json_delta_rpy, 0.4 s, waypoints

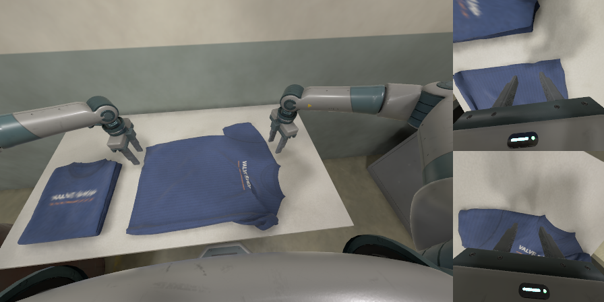R 575 -269 932, -1 0 -100, -97 -23 1, 59. L 571 347 932, -1 0 -100, 100 1 -1, 59. Base. Head -5 55. Camera 128 -6 1559, 57 -5 -82, -9 -100 0

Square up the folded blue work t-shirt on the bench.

{"right": {"position": {"x": 6.5, "y": 6.1, "z": -87.0}, "rotation": {"roll": -0.1, "pitch": -0.6, "yaw": -20.2}}, "left": {"position": {"x": 40.6, "y": 1.0, "z": -87.6}, "rotation": {"roll": 0.1, "pitch": -0.6, "yaw": 0.2}}, "head": {"pan": -0.1, "tilt": -0.1}}
